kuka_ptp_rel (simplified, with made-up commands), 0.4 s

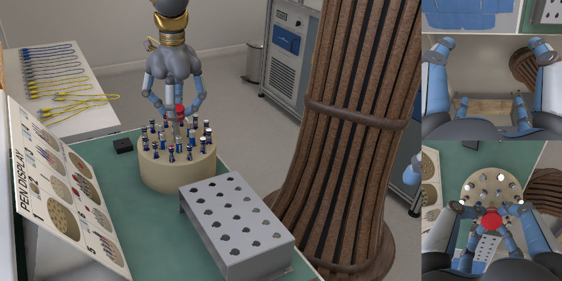R joints 74 88 -94 126 86 -88 -63, 534 -358 1006, 0 0 -100, -43 90 0, 39, tips 0 -31 176, 30 0 176, 0 29 176, -29 0 176. L joints 52 101 -87 98 101 -92 148, 701 293 1149, 0 0 -100, 20 -98 0, 195, tips 0 110 179, 110 0 179, 0 -110 179, -110 0 179. Torso joints 348. Camera 1229 142 1482, -72 -41 -56, -50 87 1

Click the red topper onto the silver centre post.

R: PTP_REL {A1 -0.06, A2 -0.63, A3 -0.86, A4 -0.35, A5 -0.95, A6 0.33, A7 -0.22}
R: GRIP(24.8)
R: SET_middle({middle_x -1.1, middle_y 0.1, middle_z 0.0})
L: PTP_REL {A1 -0.15, A2 -0.02, A3 -0.06, A4 -0.22, A5 -0.01, A6 -0.03, A7 -0.07}
